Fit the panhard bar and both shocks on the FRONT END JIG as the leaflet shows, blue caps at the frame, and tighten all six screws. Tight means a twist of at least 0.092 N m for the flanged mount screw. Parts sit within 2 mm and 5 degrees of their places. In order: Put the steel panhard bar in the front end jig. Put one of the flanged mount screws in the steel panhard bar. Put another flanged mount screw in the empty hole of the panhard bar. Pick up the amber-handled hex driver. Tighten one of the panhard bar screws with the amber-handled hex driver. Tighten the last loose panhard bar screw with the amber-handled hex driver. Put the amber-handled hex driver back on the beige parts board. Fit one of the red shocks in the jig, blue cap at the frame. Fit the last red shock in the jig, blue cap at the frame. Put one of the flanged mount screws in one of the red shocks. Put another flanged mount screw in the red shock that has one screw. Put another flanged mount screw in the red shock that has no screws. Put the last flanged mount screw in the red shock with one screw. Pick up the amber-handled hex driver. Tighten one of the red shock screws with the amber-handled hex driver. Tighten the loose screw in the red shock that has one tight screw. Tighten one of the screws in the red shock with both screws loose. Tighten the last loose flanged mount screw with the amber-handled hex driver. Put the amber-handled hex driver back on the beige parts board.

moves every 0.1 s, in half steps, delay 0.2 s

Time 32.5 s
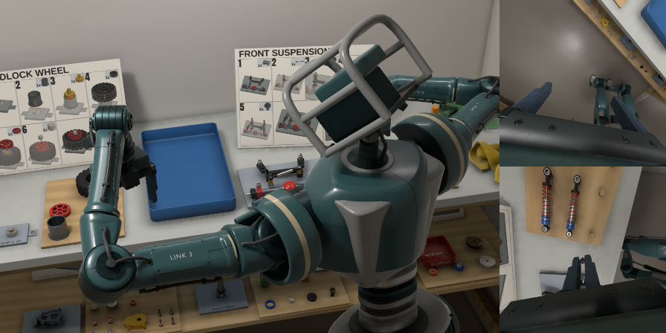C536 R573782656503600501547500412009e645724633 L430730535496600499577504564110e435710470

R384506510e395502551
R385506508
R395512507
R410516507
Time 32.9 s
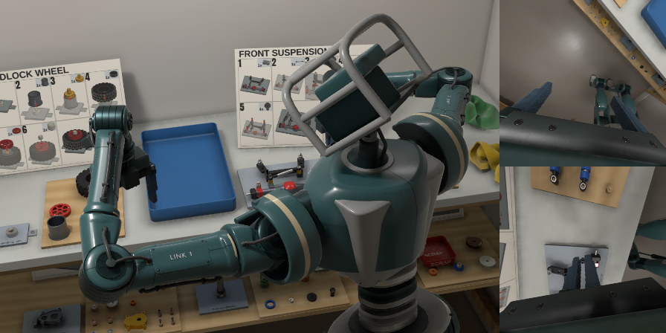C536 R547782658503600501547500412009e622724646 L430730535496600499577504564110e435710470

R432520504
R452522502
R477522500
R493520500
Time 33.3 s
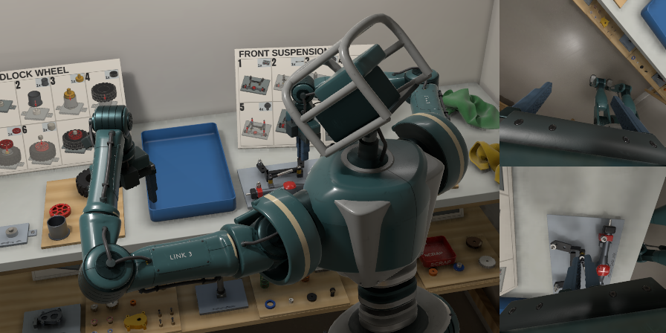C536 R529786659503600502547500412009e603726651 L430730535496600499577504564110e435710470

R500512500
hold
hold
hold
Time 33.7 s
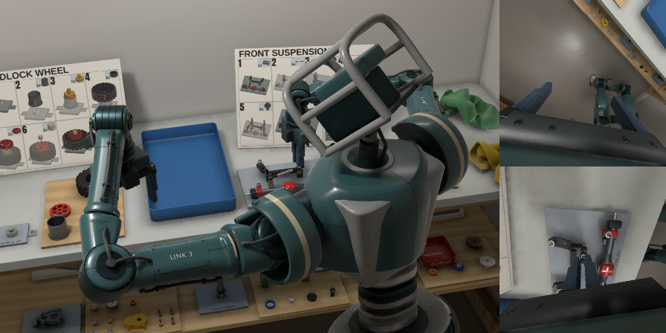C536 R527789659502600502547501412009e599727651 L430730535496600499577504564110e435710470

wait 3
R501500498
R502502497
R502504497
R501506498
R500506500
R500506500
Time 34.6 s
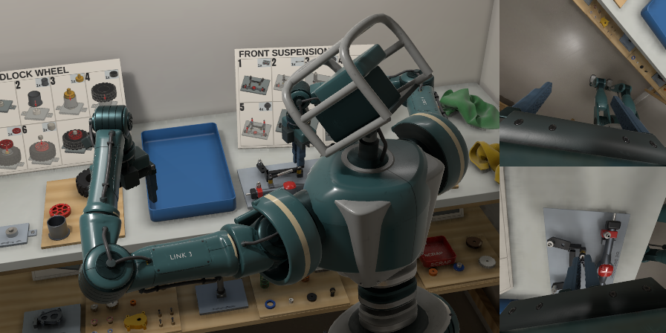C536 R527789658502600502547501412009e600728651 L430730535496600499577504564110e435710470

R500508500
R500508500
hold
hold
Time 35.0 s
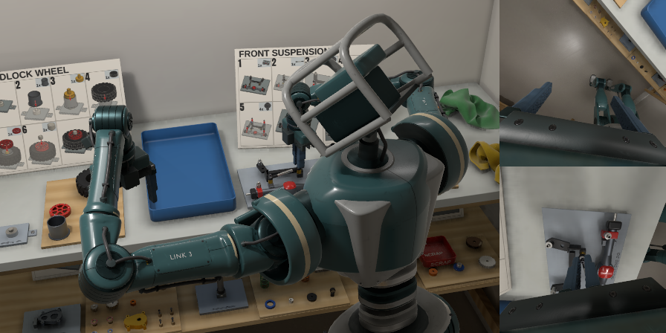C536 R528791658502600502547501412009e600728651 L430730535496600499577504564110e435710470

R500500500
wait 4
R500500500500500500515
hold
hold
hold
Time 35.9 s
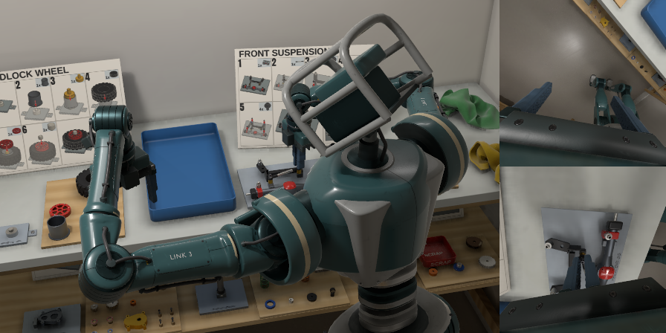C536 R528792658502600502547500412012e600728651 L430730535496600499577504564110e435710470

hold
hold
R500488500500500500516
R500474500
R504452500500498500500
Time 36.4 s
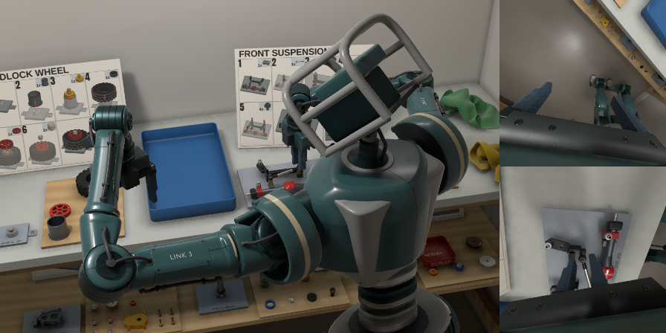C536 R528792658502600502547500412024e600728651 L430730535496600499577504564110e435710470

R515432502500494500500
R538420511500486500500
R565420520500480500500
R585432525500474500500
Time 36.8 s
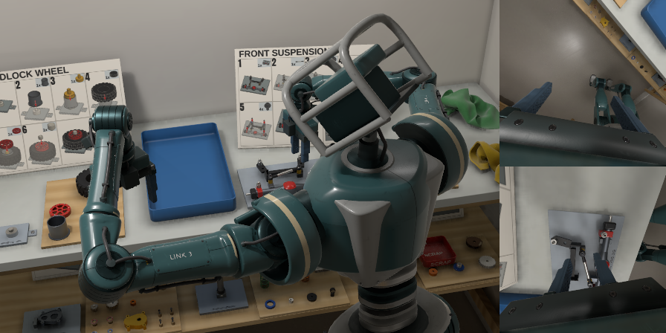C536 R529782659502600502549501413040e602725651 L430730535496600499577504564110e435710470

R595444529500468500500
R603456531498466499500
R606464533500466500500
R609472533501464498500
